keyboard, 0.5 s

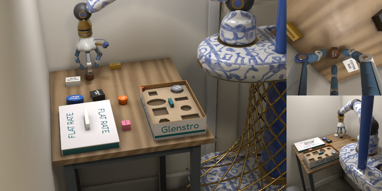R -273 903 1844, 1 100 -1, -77 0 -63, 51, tips 0 -34 147, 29 16 146, -29 17 146. Base. Camera 959, -2 50 87, 100 5 0

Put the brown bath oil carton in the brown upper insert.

> a1 f1 w1
